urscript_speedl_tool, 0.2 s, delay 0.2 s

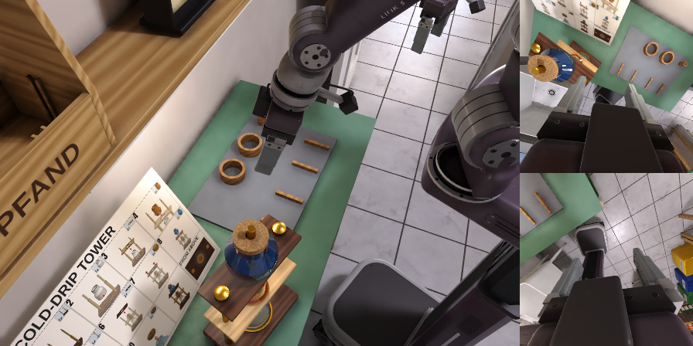R 448 625 939, 0 100 0, 67 0 74, 94. L 22 522 461, -23 97 3, 18 1 98, 74. Base. Camera 959, 1 79 61, 100 -1 0

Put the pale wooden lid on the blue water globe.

speedl(in_tool([0.000, 0.000, 0.000, 0.00, 0.00, 0.00]), a=5) # right
rq_move(0) # right
speedl(in_tool([0.005, 0.028, -0.002, -0.01, 0.00, 0.05]), a=5) # left
rq_move(55) # left
set_base([0.000, 0.000, 0.00])
